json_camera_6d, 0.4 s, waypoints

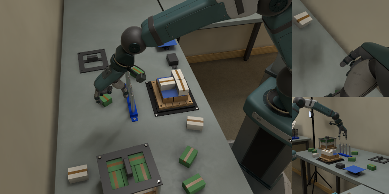R -112 4 853, 12 58 81, -97 25 -3, 49, tips 15 3 124, 15 91 125, 7 43 74. Base. Camera 769, -1 -69 -72
{"arm": {"position": [-0.112, 0.004, 0.853], "rotation": [0.222, 0.777, -0.589, -0.967, 0.252, -0.032], "gripper": 0.049, "thumb": [0.015, 0.003, 0.124], "index": [0.015, 0.091, 0.125], "middle": [0.007, 0.043, 0.074]}, "base": [0.000, 0.000, 0.000]}

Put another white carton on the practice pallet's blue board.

{"arm": {"position": [-0.188, 0.131, 0.797], "rotation": [0.222, 0.718, -0.660, -0.970, 0.230, -0.076], "gripper": 0.049, "thumb": [0.015, 0.002, 0.124], "index": [0.015, 0.091, 0.125], "middle": [0.007, 0.043, 0.074]}, "base": [0.000, 0.000, 0.000]}
